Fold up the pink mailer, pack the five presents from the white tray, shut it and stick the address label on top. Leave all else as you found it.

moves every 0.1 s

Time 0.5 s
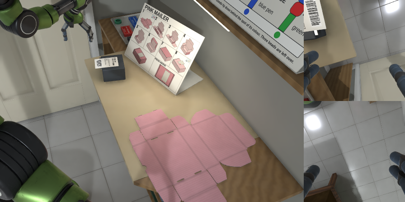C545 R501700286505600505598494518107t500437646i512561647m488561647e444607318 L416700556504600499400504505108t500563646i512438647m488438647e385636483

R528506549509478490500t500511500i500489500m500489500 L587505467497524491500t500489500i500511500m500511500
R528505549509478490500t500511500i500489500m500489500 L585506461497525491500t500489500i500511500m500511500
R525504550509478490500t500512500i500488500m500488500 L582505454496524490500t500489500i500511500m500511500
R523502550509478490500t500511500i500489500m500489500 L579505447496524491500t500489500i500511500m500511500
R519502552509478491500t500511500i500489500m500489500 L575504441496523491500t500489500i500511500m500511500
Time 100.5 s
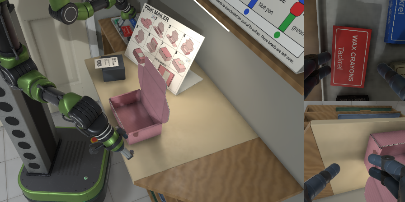C545 R483710402531585543447479582044t500469645i512529646m488529646e388664446 L468735636495599513594500533072t500545646i512456647m488456647e402664556

L504505501
hold
hold
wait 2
Lt500492500i500508500m500508500
Lt500489500i500512500m500512500
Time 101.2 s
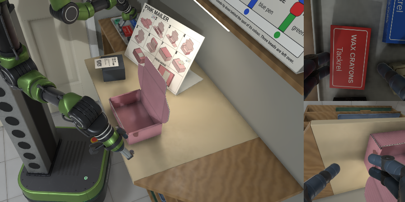C545 R483710402531585543447479582044t500469645i512529646m488529646e388664446 L469736636495599513595500533070t500544646i512457647m488457647e403664557

Lt500489500i500512500m500512500
Li500507500m500506500
Lt500496499m500503500
Lt500491498i500506499m500506499
Lt500486496i500510498m500510498
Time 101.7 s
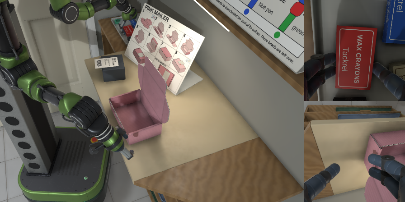C545 R483710402531585543447478582044t500469645i512529646m488529646e388664446 L469736636495599513595500533052t500534646i512465647m488466647e403664557

Lt500487497
Lt500487497i500512498m500512498
hold
L499487498
L498464495500501501500
L494447485498502503500
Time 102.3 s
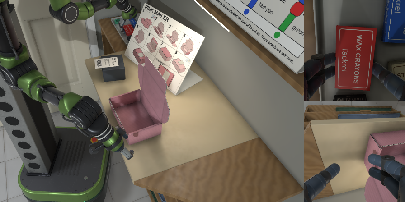C545 R483710402531585543447479582044t500469645i512529646m488529646e388664446 L469733636495599513595500532050t500533645i512466647m488466647e402664556

L487442470496504506500
L482447454493505508500
L481453442491507510500
L482458436490509511500
L484461432490511511500
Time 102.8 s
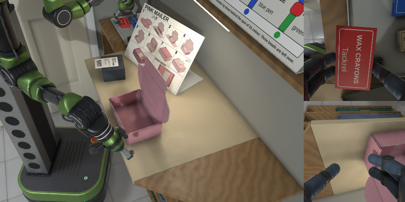C545 R483710402531585543447478582044t500469645i512529646m488529646e388664446 L464713619487599505596512525050t500533645i512466647m488466647e396664549

L486464429490513511500
L488466426491514510500
L491470424491516509500
L493473423491519508500
L497477422492521507500
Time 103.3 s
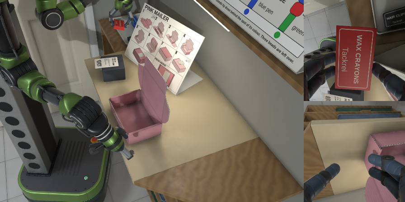C545 R483710402531585543447478582044t500469645i512529646m488529646e388664446 L460701593475597499597525506050t500533645i512466647m488466647e388664544

L500481420492523506500
L502487419493525505500
L503492418494526503500
L503498418494527501500
L502503418495527500500
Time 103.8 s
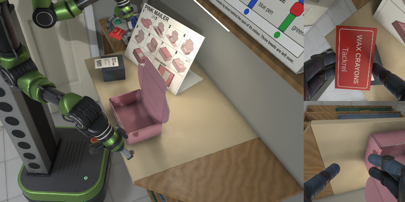C545 R483710402531585543447478582044t500469645i512529646m488529646e388664446 L462695559468595501590530470050t500533645i512466647m488466647e383663548

L502508419495526498500
L502511419495525496500
L502514419495524494500
L500516419495523493500
L500518419495522491500
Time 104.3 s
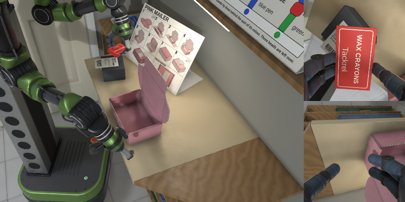C545 R483710402531585543447478582044t500469645i512529646m488529646e388664446 L464699528474596507576525440050t500533645i512466647m488466647e384663554

L500520419494521490500
L501522420494519489500
L504523422494518488500
L508522423495517487500
L512522424495516487500
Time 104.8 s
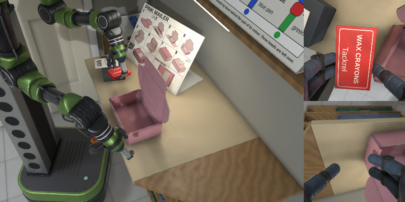C545 R483710402531585543447478582044t500469645i512529646m488529646e388664446 L466707497490599507560511421050t500533645i512466647m488466647e391664556

L518521425496515486500
L525521427498514487500
L530520434499512488500
L532517443500509489500
L527513459501507492500
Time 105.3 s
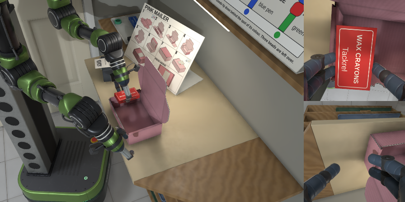C545 R483710402531585543447478582044t500469645i512529646m488529646e388664446 L477716470508600506545502411050t500533645i512466647m488466647e404664544

L517507475
L508503489500502497500
hold
hold
hold
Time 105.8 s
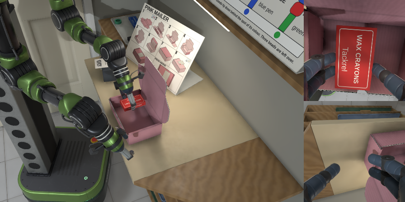C545 R483710402531585543447478582044t500469645i512529646m488529646e388664446 L482717464512599506543500409050t500533645i512466647m488466647e409663540

hold
L499515501
L498529501
L497541501
L498542501
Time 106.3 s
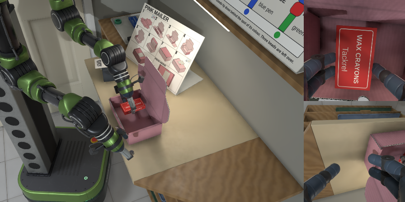C545 R483710402531585543447478582044t500469645i512529646m488529646e388664446 L482725464512599506543500410050t500533645i512466647m488466647e409663540

L498539502
L499533502
L499522502
hold
hold
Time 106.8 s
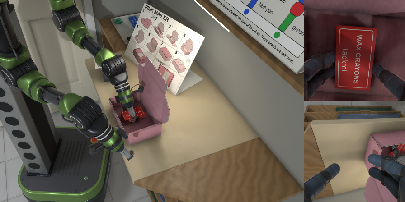C545 R483710402531585543447478582044t500469645i512529646m488529646e388664446 L481737464512599506543500409050t500533645i512466647m488466647e410663539

hold
hold
Lt500494499i500506499m500506499
Lt500499500i500501500m500501500
Lt500501500i500498500m500498500
Lt500502500i500497500m500497500
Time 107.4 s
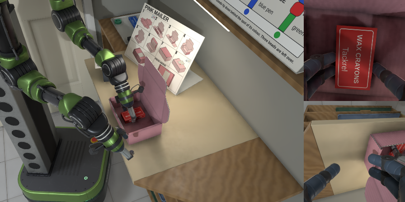C545 R483710402531585543447478582044t500469645i512529646m488529646e388664446 L481737464513599506543500409053t500535645i512464647m488465647e410663539

Lt500503500i500496500m500496500
Lt500506500i500495500m500495500
Li500497500m500497500
Lm500498500
hold
hold
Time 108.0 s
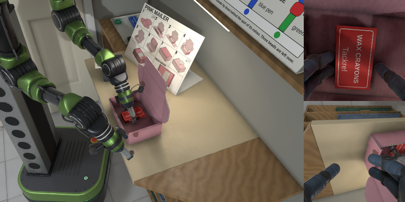C545 R483710402531585543447478582044t500469645i512529646m488529646e388664446 L481737464513599506543500409063t500541645i512460647m488461647e410663539

L500497500505500503500
L500493499516500507500
L499489501525500511500
L497487505532500514500
L495486511532500514500
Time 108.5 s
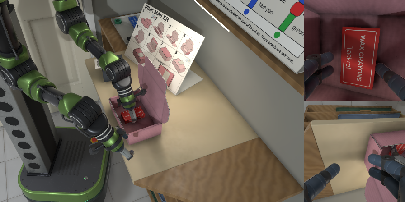C545 R483710402531585543447478582044t500469645i512529646m488529646e388664446 L481735465503596526541523412064t500541645i512460647m488461647e417660529

L493487515530500513500
L491478519521500509500
L490459521508499504500
L486450529494497498500
L479455542482496493500
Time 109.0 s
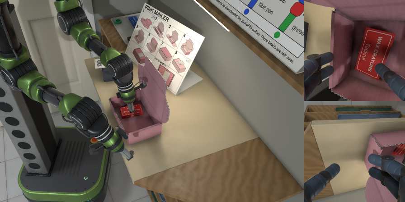C545 R483710402531585543447478582044t500469645i512529646m488529646e388664446 L477722473493589546539545420064t500541645i512460647m488461647e420658525

L473464555475495490500
L472465564475493490500
L474461569479492492500
L480460572485490495500
L485463574491489498500
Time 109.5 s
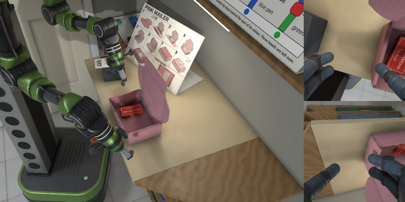C545 R483710402531585543447478582044t500469645i512529646m488529646e388664446 L467708498500598518551516415064t500541645i512460647m488461647e394664554

L490471577497487501500
L494479581502485504500
L497487584505483507500
L499491586507482509500
L500493587507481510500
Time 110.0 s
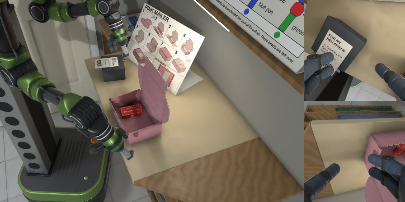C545 R483710402531585543447478582044t500469645i512529646m488529646e388664446 L465701530489598519566521428064t500541645i512460647m488461647e380662558

L500494587507479510500
L499494586506478509500
L497494586505476507500
L496495586504475503500
L495495587504474500500
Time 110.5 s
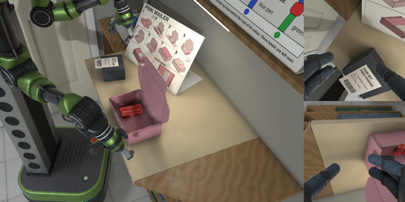C545 R483710402531585543447478582044t500469645i512529646m488529646e388664446 L464698563473595518582532453064t500541645i512460647m488461647e381663549

L494495587504473496500
L494494587505472492500
L496496587506472489500
L498499587507473486500
L500504586507475485500
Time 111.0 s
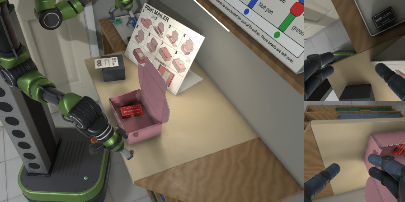C545 R483710402531585543447478582044t500469645i512529646m488529646e388664446 L462697596478597514597523488064t500541645i512460647m488461647e388664544

L503507585508477485500
L505512585508479487500
L509516584507481488500
L512520583506483489500
L514523581504484490500
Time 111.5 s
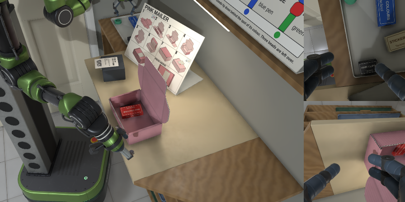C545 R483710402531585543447478582044t500469645i512529646m488529646e388664446 L465703629490598517598507516064t500541645i512460647m488461647e398664550

L516527580503486492500
L517528579501488494500
L518528577500490495500
L518525573498491496500
L517523566498492497500
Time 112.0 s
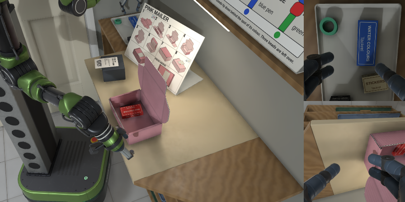C545 R483710402531585543447478582044t500469645i512529646m488529646e388664446 L471714659494599515595501531064t500541645i512460647m488461647e410662570

L515519555498493498500
L509512536
L505506519
L501501507500499499500
hold
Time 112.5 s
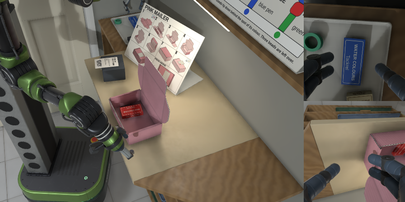C545 R483710403531585543447479582044t500469645i512529646m488529646e388664446 L474718671495599513593501536064t500541645i512460647m488461647e417657583

hold
hold
L501513494t500502500i500498500m500498500
L503527488
L503538485m500498500
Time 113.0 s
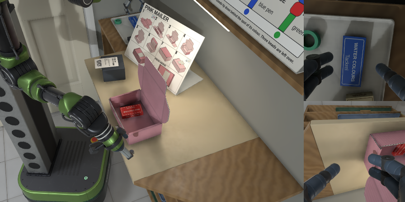C545 R483710403531585543447479582044t500469645i512529646m488529646e388664446 L475723669495599513593500536066t500543645i512459647m488459647e417657583

L502540487
L501537491
L500531495
L500520497
L500510499
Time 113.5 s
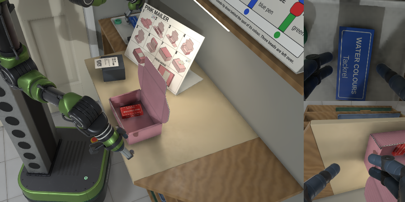C545 R483710403531585543447479582044t500469645i512529646m488529646e388664446 L476736666495599513593500536067t500543645i512459647m488459647e418657583

hold
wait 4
L499499499
L499499498
hold
hold
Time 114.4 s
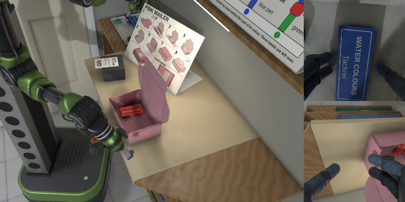C545 R483710403531585543447479582044t500469645i512529646m488529646e388664446 L476737666495599513593500536067t500543645i512459647m488459647e418657583

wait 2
Lt500491500i500508500m500508500
Lt500488500i500512500m500512500
Lt500488500i500512500m500512500
Lt500496500i500503500m500503500
Lt500496499i500503499m500503499
Lt500491498i500507498m500506499
Lt500487497i500511498m500510498
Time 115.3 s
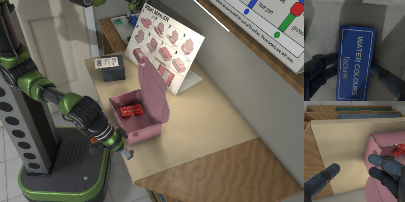C545 R483710403531585543447479582044t500469645i512529646m488529646e388664446 L476737666495599513593500536046t500531645i512469646m488468646e418657582

Li500510498
Lt500487497i500511498m500511498
hold
L498486498
L497463494500501500500
L492447482501504502500
L485445463501507504500
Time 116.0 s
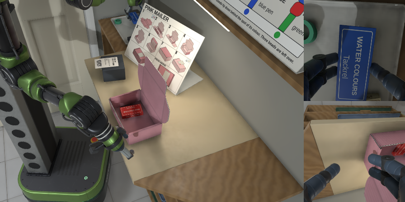C545 R483710403531585542447479582044t500469645i512529646m488529646e388664446 L475726663495599513594501534045t500531645i512469647m488469646e416658579

L479452445501509506500
L475459433500511508500
L474463428499512509500
L475466427498513509500
L477469426497513509500
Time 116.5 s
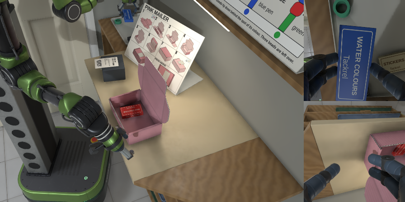C545 R483710402531585543447479582044t500469645i512529646m488529646e388664446 L467711638487598515598510519045t500531645i512469647m488469646e405664560

L479471426496514509500
L482473425495515509500
L485475425494516509500
L489478423493517509500
L493481421493519509500
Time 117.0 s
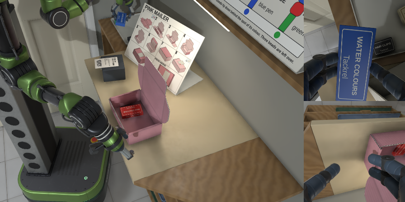C545 R483710402531585543447478582044t500469645i512529646m488529646e388664446 L461701611479597513598521500045t500531645i512469647m488469646e394664547

L496485420492520508500
L499490419492522508500
L500494419492523507500
L501497419493523507500
L502499419494523505500
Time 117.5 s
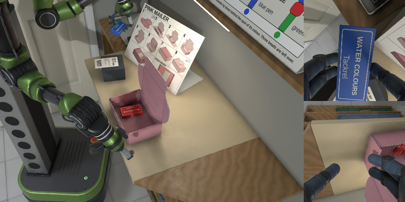C545 R483710402531585543447478582044t500469645i512529646m488529646e388664446 L462697576472595512589530467045t500531645i512469647m488469646e385663545

L501501418494523504500
L501503417494523502500
L501504417494523500500
L501505416495522498500
L501506415495520496500
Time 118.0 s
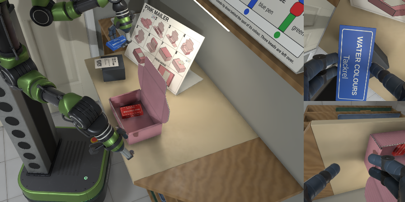C545 R483710402531585543447478582044t500469645i512529646m488529646e388664446 L464698544475596515574529440045t500531645i512469647m488469646e382663551

L501506415495519495500
L501506416494518493500
L503507417494517492500
L505509418493515491500
L508512419493514490500
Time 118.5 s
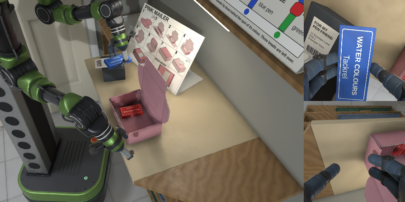C545 R483710402531585543447478582044t500469645i512529646m488529646e388664446 L466701515487598514562520424045t500531645i512469647m488469646e387664556

L510515420493512490500
L514517422493511490500
L519519423494510491500
L524520426495509491500
L528521427496508491500
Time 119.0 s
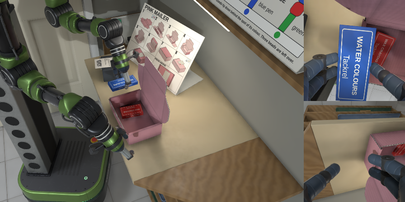C545 R483710402531585543447478582044t500469645i512529646m488529646e388664446 L475708482502600508550506414045t500531645i512469647m488469646e399664550

L530520430496507492500
L531519433497506493500
L530518440498505494500
L528516448499505495500
L522512461
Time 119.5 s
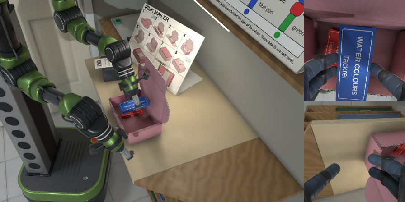C545 R483710402531585543447478582044t500469645i512529646m488529646e388664446 L486715460510599506544501410045t500531645i512469647m488469646e413662535

hold
hold
L501500497
hold
hold
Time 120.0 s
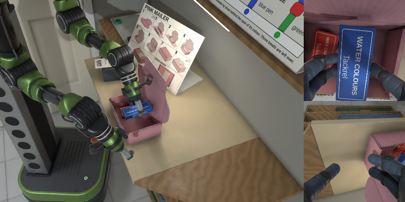C545 R483710402531585543447478582044t500469645i512529646m488529646e388664446 L490717454512599506543500410045t500531645i512469647m488469646e417660530

hold
hold
hold
L499500502
hold
hold
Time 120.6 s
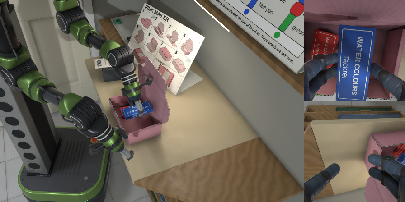C545 R483710402531585543447478582044t500469645i512529646m488529646e388664446 L490717454512599506543500410045t500531645i512469647m488469646e417660530

hold
L500515500
L500530500
L499541500
L498543500
L498539500
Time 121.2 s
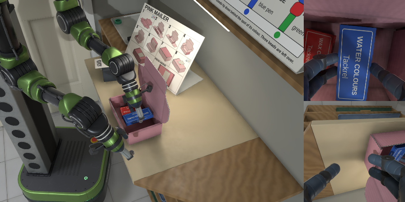C545 R483710402531585543447478582044t500469645i512529646m488529646e388664446 L490728454512599506543500410045t500531645i512469647m488469646e418660529

L498533501
L498521501
hold
L499503501
hold
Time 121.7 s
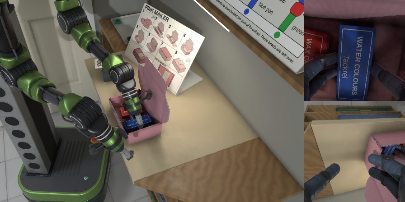C545 R483710402531585543447478582044t500469645i512529646m488529646e388664446 L490737454512599506543500410045t500531645i512469647m488469646e419659528

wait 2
Lt500494499i500506499m500505499
Lt500501500i500501500m500501500
Lt500502500i500498500m500498500
Lt500502500i500497500m500497500
Lt500503500i500496500m500496500
Lt500504500i500495500m500496500
Lt500504500i500495500
